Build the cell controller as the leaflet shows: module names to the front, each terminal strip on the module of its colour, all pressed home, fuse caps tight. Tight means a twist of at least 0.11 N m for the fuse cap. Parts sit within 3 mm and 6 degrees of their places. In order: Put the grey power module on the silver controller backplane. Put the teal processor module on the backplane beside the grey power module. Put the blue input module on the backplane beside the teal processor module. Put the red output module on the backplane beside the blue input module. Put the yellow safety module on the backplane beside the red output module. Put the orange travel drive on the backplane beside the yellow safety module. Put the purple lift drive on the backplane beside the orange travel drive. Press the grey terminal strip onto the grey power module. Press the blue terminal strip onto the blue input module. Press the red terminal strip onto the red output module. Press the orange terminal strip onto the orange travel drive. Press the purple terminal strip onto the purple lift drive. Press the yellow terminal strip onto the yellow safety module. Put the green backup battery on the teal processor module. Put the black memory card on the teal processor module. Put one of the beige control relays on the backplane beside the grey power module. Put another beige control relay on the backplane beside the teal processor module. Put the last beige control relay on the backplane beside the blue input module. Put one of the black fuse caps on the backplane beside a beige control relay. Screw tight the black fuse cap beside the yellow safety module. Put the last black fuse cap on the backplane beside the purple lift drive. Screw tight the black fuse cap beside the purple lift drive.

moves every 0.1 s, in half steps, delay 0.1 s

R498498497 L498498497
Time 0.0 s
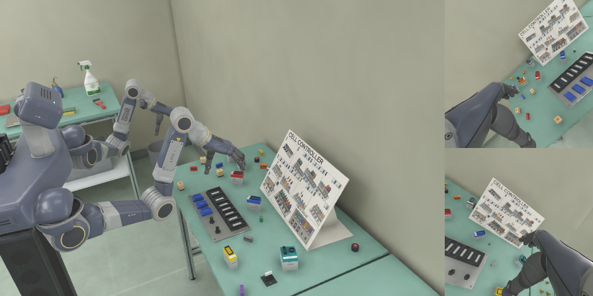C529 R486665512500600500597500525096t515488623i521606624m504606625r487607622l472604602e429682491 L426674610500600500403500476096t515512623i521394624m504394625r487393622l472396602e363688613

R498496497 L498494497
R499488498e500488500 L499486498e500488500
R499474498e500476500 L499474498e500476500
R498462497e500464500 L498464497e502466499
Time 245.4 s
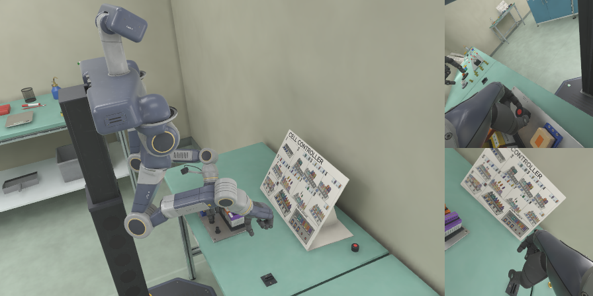C529 R511711484500600500589500546026t515519624i515575626m506543574r490540566l479539560e418687478 L466737538500600500497500600009t519470625i515437625m507455563r490457556l478459551e396691583

hold
L503498500500506497500
L503498500500512497500
L503498500500514500500
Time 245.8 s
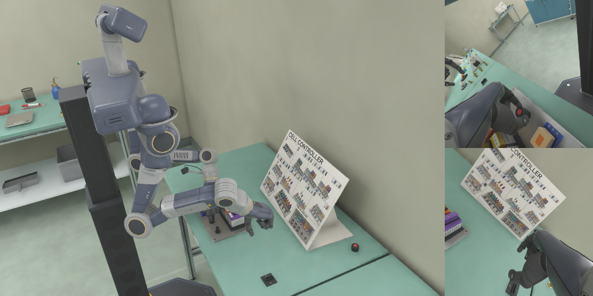C529 R511711484500600500589500546026t515519624i515575626m506543574r490540566l479539560e418687478 L466737538501600500500500600009t519470625i515437625m507455563r490457556l478459551e396691583

L503498500500516500500t490483494i503518494
L503498500499512498500
L500500500500494500500
hold
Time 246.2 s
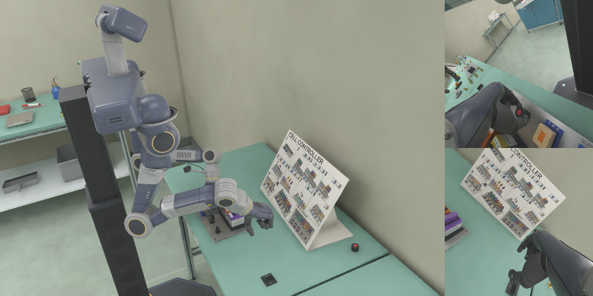C529 R511711484500600500589500546026t515519624i515575626m506543574r490540566l479539560e419687478 L466737538500600499507501600009t519470624i515437625m507455563r490457556l478459551e398691584

hold
hold
hold
L500500500500500500500
hold
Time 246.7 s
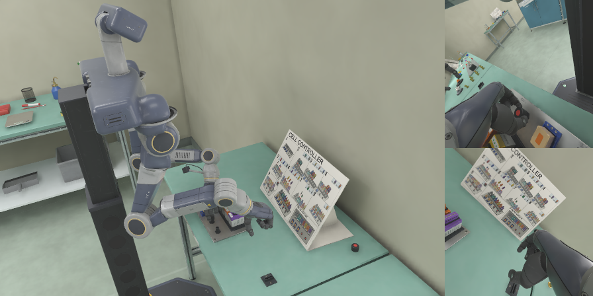C529 R511711484500600500589500546026t515519624i515575626m506543574r490540566l479539560e419687478 L465737538499600499506501600008t516470624i515438625m507455563r490457556l478459551e398691584

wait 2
Lt495488496i502512496
Lt499497499i501503499
Lt500501500i500499500
Lt500502500i500498500
Lt499503500i500497500
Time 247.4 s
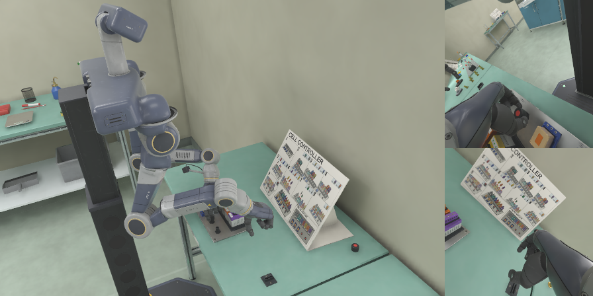C529 R511711484500600500589500546026t515519624i515575626m506543574r490540566l479539560e419687478 L465737537499600499506501600011t516472625i516437625m507455563r490457556l478459551e398691584

Lt499504500i500495500m500500501
Lt499509499i500490500m500501505r500501502l501502503
Lt499507500i499492501m500500506r500502506l500502505
Lt500504500m500500506r500501504l500501504
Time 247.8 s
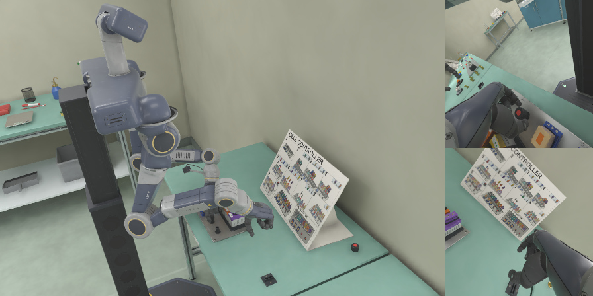C529 R511711484500600500589500546026t515519624i515575626m506543574r490540566l479539560e419687478 L465737537499600499506501600023t515480624i515428625m507456567r490458559l479460554e398691584

Li500499500m500500506r500503504l500500502
Lm500501505r500502504l500500502
hold
L498492501
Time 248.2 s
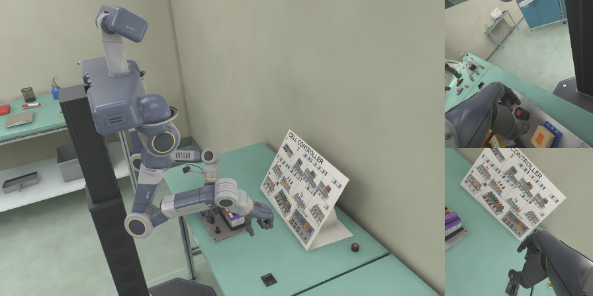C529 R511711484500600500589500546026t515519624i515575626m506543574r490540566l479539560e419687478 L465737538499600499506501600024t515481624i515427625m507457573r490461564l478461557e398691584

L499470506r500499501l501500502
L499446518500494497500r500499501
L494434542500478497500r500499501
L485436568500460500500l500500501
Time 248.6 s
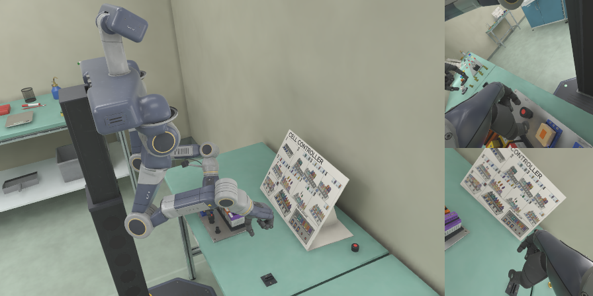C529 R511711484499600500589500546026t515519624i515575626m506543574r490540566l479539560e419687478 L465727542501600499498501600024t515481624i515427625m507457574r490460565l479461559e395691583

L480446584501446502500r500500501
L479456593501438502500
L481466599500436500500
L483472605500436500500
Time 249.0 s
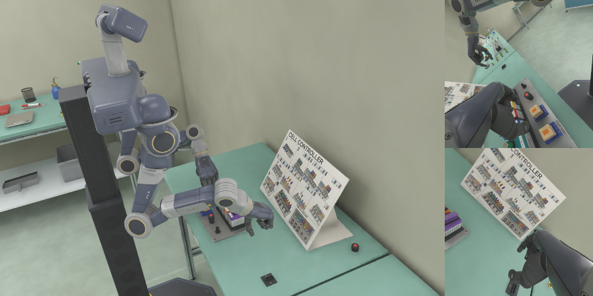C529 R511711484500600500589500546026t515519624i515575626m506543574r490540566l479539560e419687478 L461717562501600499456501590024t515481624i515427625m507457574r490460566l479461559e381688575

L481478606501436502500
L480482607501436502500
L481486609500436500500
L484488609500436500500
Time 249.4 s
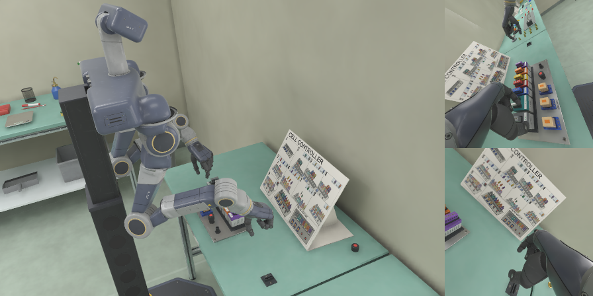C529 R511711484500600500589500546026t515519624i515575626m506543574r490540566l479539560e419687478 L457712585501600499419501559024t515481624i515427625m507457574r490460566l479461559e377685565

L484490609503436500500
L484492609503436500500
L482494610500436500500
L481496609500436500500
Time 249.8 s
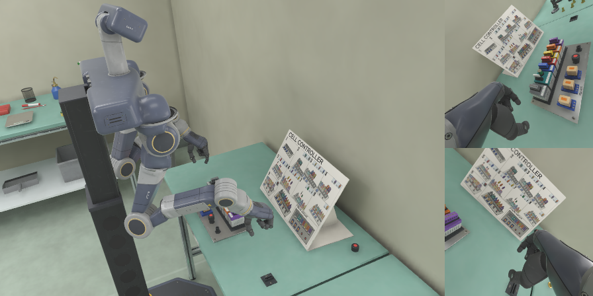C529 R511711484500600500589500546026t515519624i515575626m506543574r490540566l479539560e419687478 L454710609501600499401501514024t515481624i515427625m507457574r490460566l479461559e382686562

L482498603501438502500
L482500593501444502500
L485500573502458499500
L488500551502476499500
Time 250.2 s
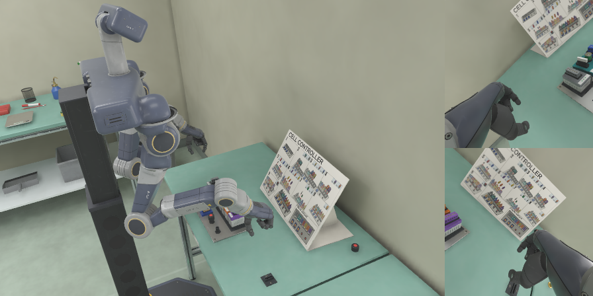C529 R511711484500600500589500546026t515519624i515575626m506543574r490540566l479539560e419687478 L451710627500600499403500476024t515481624i515427625m507457574r490460566l479461559e387687563

L495500526501490502500
L498500507
hold
hold
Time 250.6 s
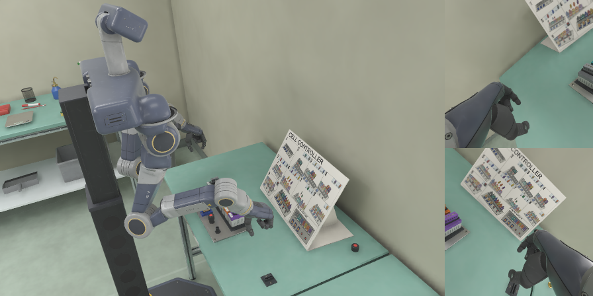C529 R511711484500600500589500546026t515519624i515575626m506543574r490540566l479539560e419687478 L450710632500600500405500469024t515481624i515427625m507457574r490460566l479461559e390689566

B501499500
B507492500
B517480500
B526469500
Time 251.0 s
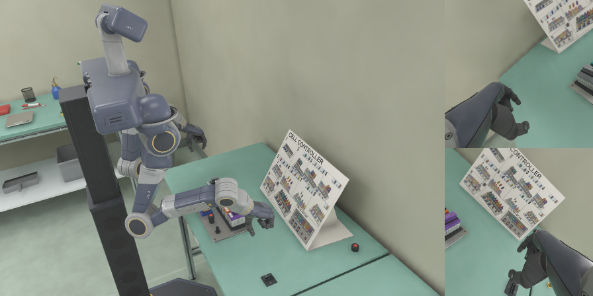C529 R514710483500600500589500546026t515519624i515575626m506543574r490540566l479539560e423687476 L453710631501600500405501469024t515481624i515427625m507457574r490460566l479461559e394688563

B530465500
B527468500
B519478500
hold
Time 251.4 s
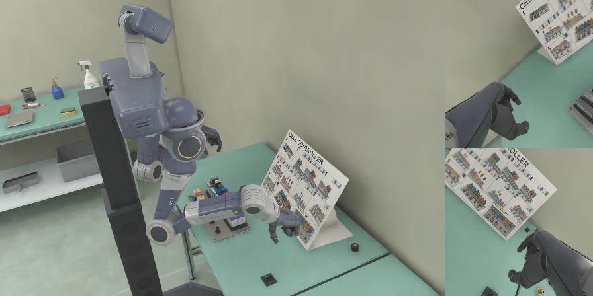C529 R533712473499600501589501546026t515519624i515575626m506543574r490540566l479539560e439687468 L472710621499600500405499470024t515481624i515427625m507457574r490460566l479461559e410688555

hold
hold
hold
hold
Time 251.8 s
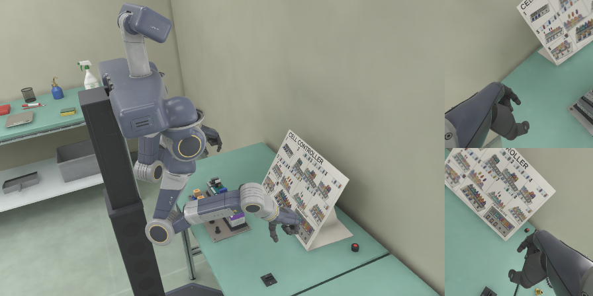C529 R529710475500600500589500547026t515519624i515575626m506543574r490540566l479539560e438687468 L468710623501600500405501469024t515481624i515427625m507457574r490460566l479461559e410688555

hold
hold
hold
hold
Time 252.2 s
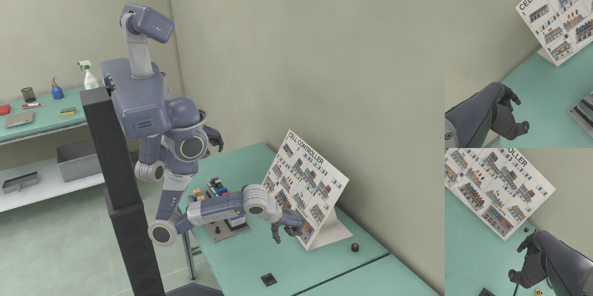C529 R531711474499600500589500546026t515519624i515575626m506543574r490540566l479539560e439687468 L470710622500600500405500469024t515481624i515427625m507457574r490460566l479461559e410688555

R518500507
R546506511500498500500
R572510517500496500500
R589514524500494500500
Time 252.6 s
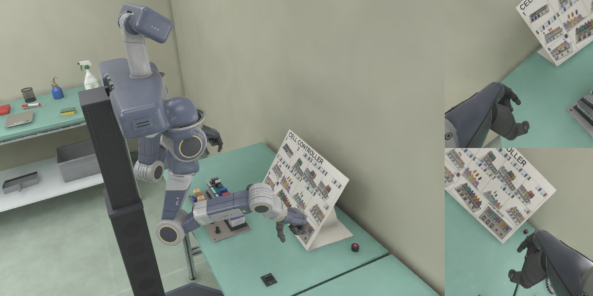C529 R540712476500600500588500548026t515519624i515575626m506543574r490540566l479539560e449690472 L470710622500600500405500469024t515481624i515427625m507457574r490460566l479461559e410688555

R596514526500494500500
R599514526499496498500
R599518526499496498500
R598522525499494498500
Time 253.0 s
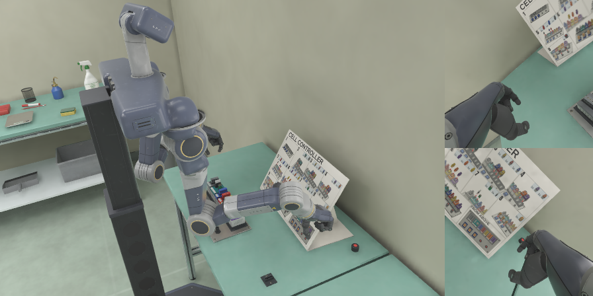C529 R562716482499600500586501551026t515519624i515575626m506543574r490540566l479539560e472691483 L470710622500600500405500469024t515481624i515427625m507457574r490460566l479461559e410688555

R598526522
R597530523500496497500
R590534521500496497500
R580536518499496496500
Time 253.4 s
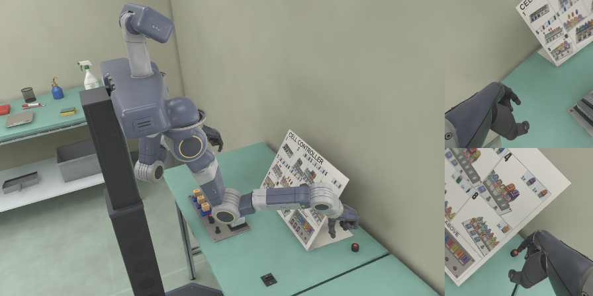C529 R583723488499600501584501555026t515519624i515575626m506543574r490540566l479539560e490685488 L470710622500600500405500469024t515481624i515427625m507457574r490460566l479461559e410688555

R561532515498496497500
R542528509499498498500
R520516503
R504506499
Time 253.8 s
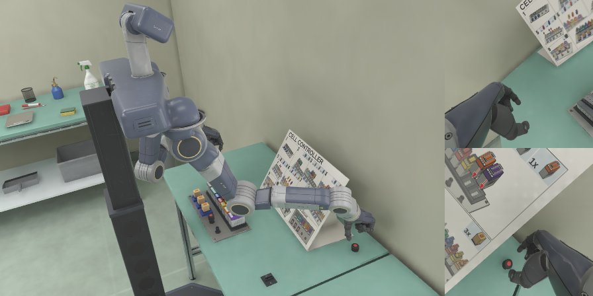C529 R593729490499600500582501557026t515519624i515575626m506543574r490540566l479539560e499681489 L470710622500600500405500469024t515481624i515427625m507457574r490460566l479461559e410688555

R497500500
hold
hold
hold
R500524497
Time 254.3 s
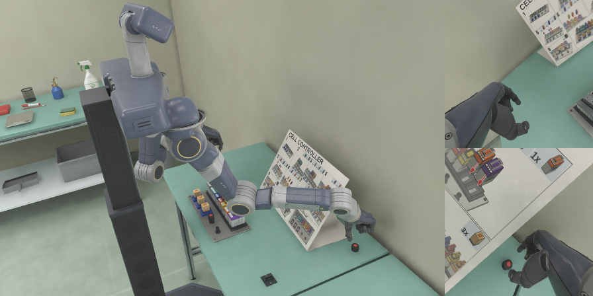C529 R593729490500600500583500556026t515519624i515575626m506543574r490540566l479539560e499681489 L470710622500600500405500469024t515481624i515427625m507457574r490460566l479461559e410688555

R501550494
R499558496
R499548496
R499528498
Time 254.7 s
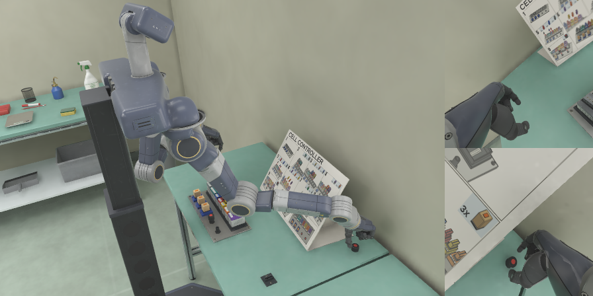C529 R594739489500600500583500556026t515519624i515575626m506543574r490540566l479539560e499681487 L470710622500600500405500469024t515481624i515427625m507457574r490460566l479461559e410688555

hold
R497498500
hold
hold
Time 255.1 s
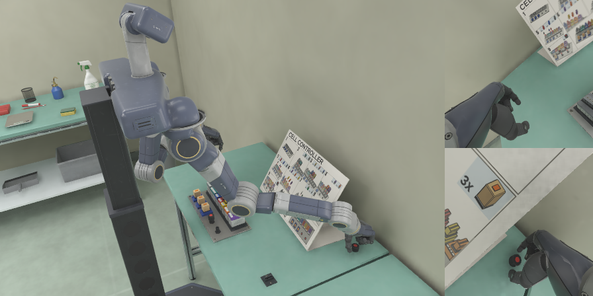C529 R594741489500600500583500556026t515519624i515575626m506543574r490540566l479539560e499681487 L470710622500600500405500469024t515481624i515427625m507457574r490460566l479461559e410688555

hold
Rt500509500i500490500
Rt500512500i500487500
Rt500512500i500487500
Rt500504500
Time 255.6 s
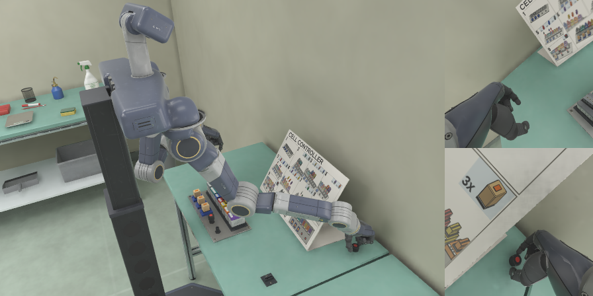C529 R594741489500600500583500556012t515527625i515566626m506543574r490540566l479539560e499681487 L470710622500600500405500469024t515481624i515427625m507457574r490460566l479461559e410688555

Rt501502499i501494498
Rt501509497i502489496m500500498r500501498l500500498
Rt502517495i503484494m500500497r500500497l501500497
Rt501519494i502484494r500500497
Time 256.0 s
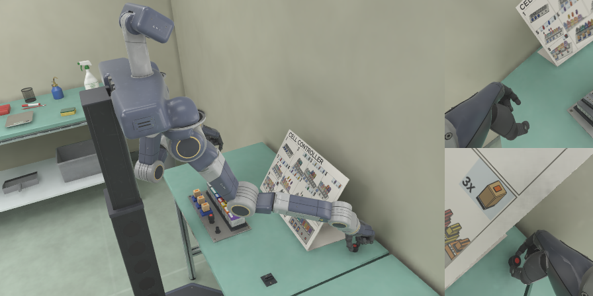C529 R594741489500600500583500556011t515527624i516562625m506543573r490540565l479539559e499681487 L470710622500600500405500469024t515481624i515427625m507457574r490460566l479461559e410688555

Ri502484495m500500497r500500497l501501497
Rm500500497r500500497
Rm500500497r500500497l500500498
Ri503482494m500500497r500500497l500500498
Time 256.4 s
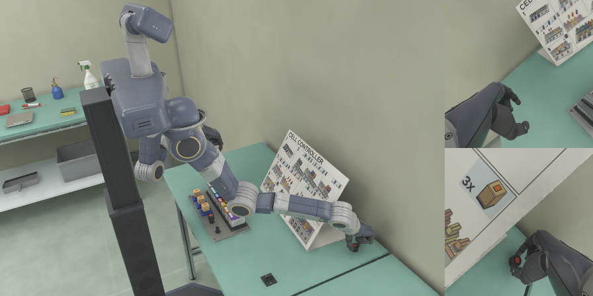C529 R594741489500600500583500556009t515529624i515563626m506544569r490540561l479540555e499681487 L470710622500600500405500469024t515481624i515427625m507457574r490460566l479461559e410688555

hold
R496486501m500500497r500501497l500501498
R492466499
R476450491501498502500m500500497l500501498
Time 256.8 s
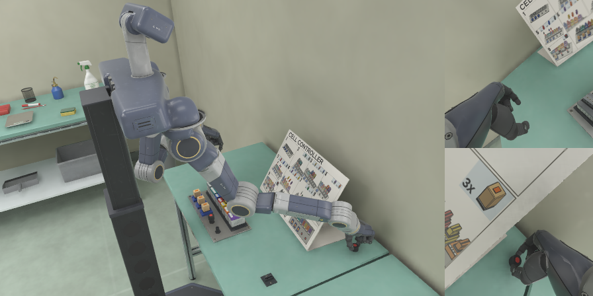C529 R593739489500600500583500556009t515529624i515563626m506544566r490541558l479540553e498682488 L470710622500600500405500469024t515481624i515427625m507457574r490460566l479461559e410688555

R449442475501494504500m500501498r499501499e474512502
R427448462500492507500e466516498
R414462457500492510500
R404474461500488510500t501516496m500501499r500502499l500501499
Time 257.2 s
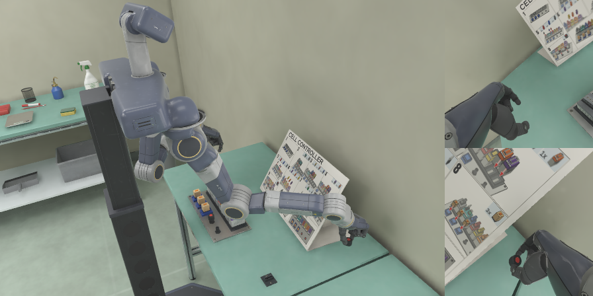C529 R581728483497600500580503560010t515529624i515563626m506545563r490541557l478541551e490685487 L470710622500600500405500469024t515481624i515427625m507457574r490460566l479461559e410688555

R397482469500482510500
R394486481499470508500
R392486495498458504500
R391486511497450500500
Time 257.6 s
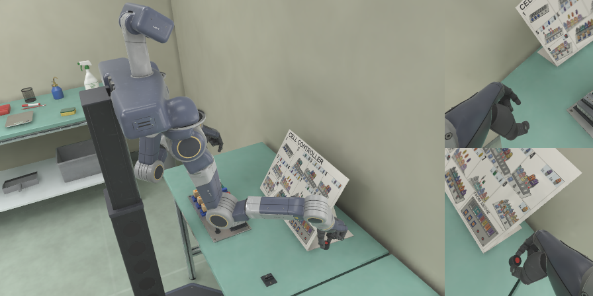C529 R559724478492600498568507573011t515529624i515563626m506545563r490543556l478542550e477690483 L470710622500600500405500469024t515481624i515427625m507457574r490460566l479461559e410688555

R391488521497450500500
R393488530496452498500
R395488536498454497500
R398490540499456496500
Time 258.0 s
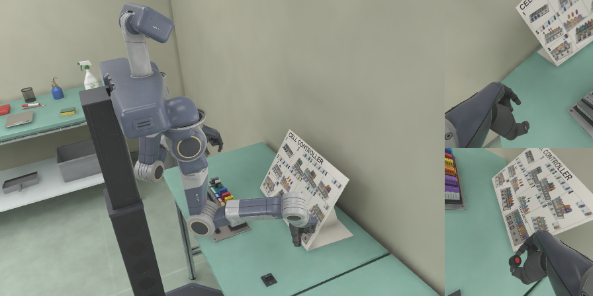C529 R537721483496600492539509592011t515529624i515563626m506545563r490543556l478542550e460691477 L470710622500600500405500469024t515481624i515427625m507457574r490460566l479461559e410688555

R400492544501456494500
R401494548502454493500
R402494550502454493500
R402496550504452495500
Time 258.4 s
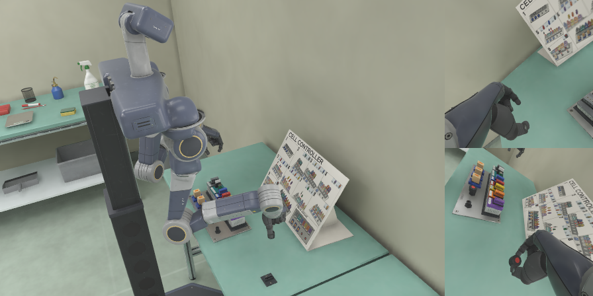C529 R516719493504600492507508599011t515529624i515563626m506545563r490543556l478542550e442688468 L470710622500600500405500469024t515481624i515427625m507457574r490460566l479461559e410688555

R402500552505450496500
R406504554503446498500
R409508555504442499500
R413512557504446502500
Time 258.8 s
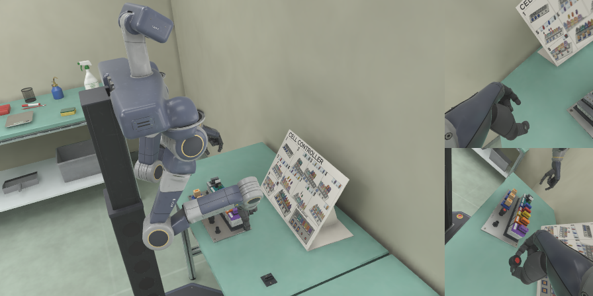C529 R498719503509599496473506596011t515529624i515563626m506545563r490543556l478542550e434684460 L470710622500600500405500469024t515481624i515427625m507457574r490460566l479461559e410688555

R416514557505458506500
R421520558503466510500
R429528562499466513500
R448536551500474510500
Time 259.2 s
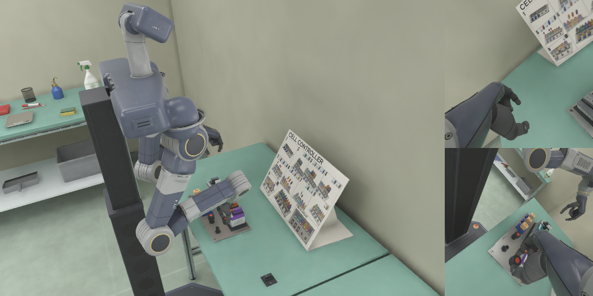C529 R477723518505600501440502580011t515529624i515563626m506545563r490543556l478542550e437683453 L470710622500600500405500469024t515481624i515427625m507457574r490460566l479461559e410688555

R475542526501486504500
R492536506
R497518500501500502500
hold
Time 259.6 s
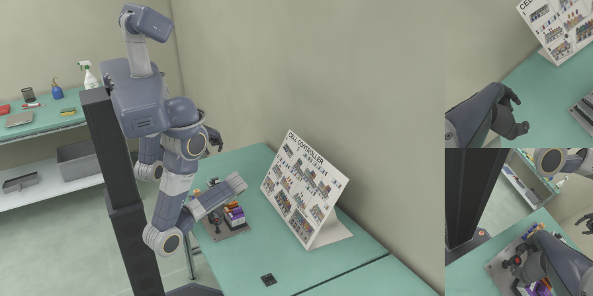C529 R472731523501600501432500573011t515529624i515563626m506545563r490543556l478542550e439684453 L470710622500600500405500469024t515481624i515427625m507457574r490460566l479461559e410688555

hold
hold
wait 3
R502498499
hold
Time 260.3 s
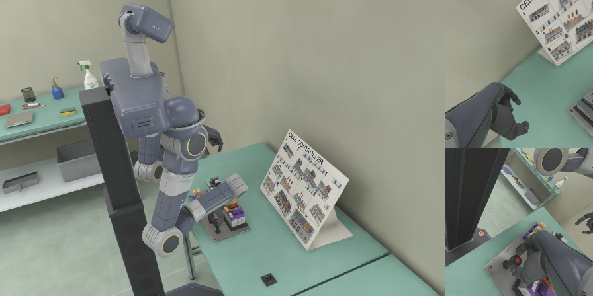C529 R472731523501600501432500574011t515529624i515563626m506545563r490543556l478542550e439684453 L470710622500600500405500469024t515481624i515427625m507457574r490460566l479461559e410688555

hold
hold
R498506501
R498512501
R499512498
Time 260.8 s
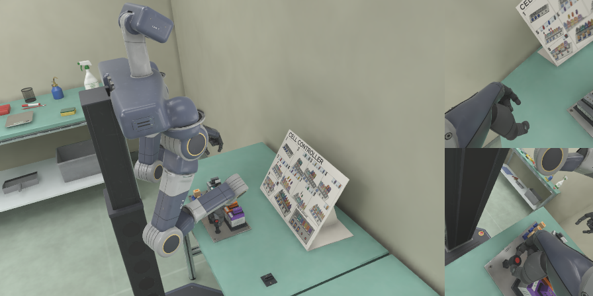C529 R472732523501600501432500574011t515529624i515563626m506545563r490543556l478542550e439684453 L470710622500600500405500469024t515481624i515427625m507457574r490460566l479461559e410688555

R499510498
R500510500
R498510501
hold
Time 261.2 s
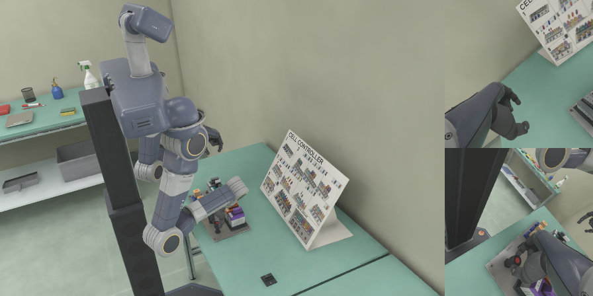C529 R473734524501600501432500574010t515529624i515561625m506545562r490543556l478542550e439684453 L470710622500600500405500469024t515481624i515427625m507457574r490460566l479461559e410688555

hold
hold
R499490498
R499478498
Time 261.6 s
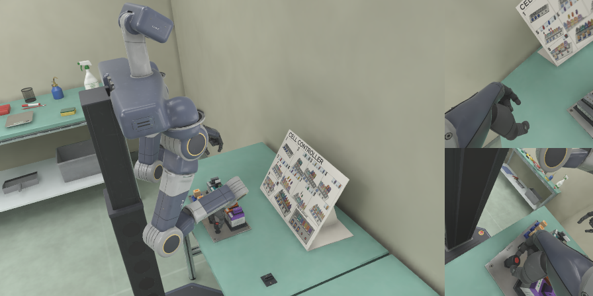C529 R472734524501600501432500574011t515528625i515562625m506545562r490543556l478542550e439684453 L470710622500600500405500469024t515481624i515427625m507457574r490460566l479461559e410688555

R499482498t501515496i502487496
Rt500510497i501492498
Rt500509497i501494498
Ri501493498m500500501l500500501
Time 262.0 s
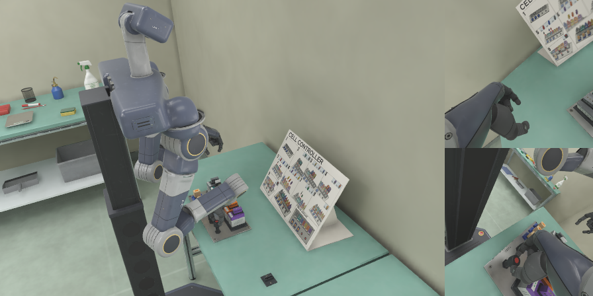C529 R472731523501600501432500574011t514528624i515563626m506545562r490543556l478542550e439684453 L470710622500600500405500469024t515481624i515427625m507457574r490460566l479461559e410688555

Rt501508498
hold
hold
R499500498507500500500
R499502496516500498500
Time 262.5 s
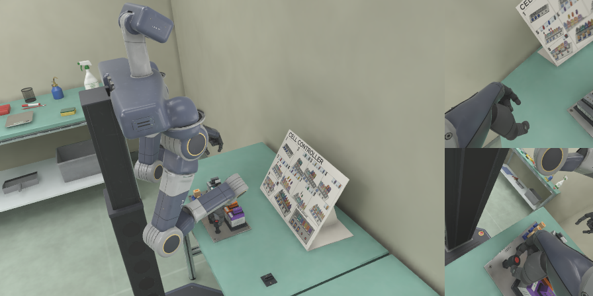C529 R472731523501600501432500574011t514528624i515563626m506545563r490543556l478542551e439684453 L470710622500600500405500469024t515481624i515427625m507457574r490460566l479461559e410688555

R499502496519500499500
R498502497517500500500
R499502498510498500500
hold
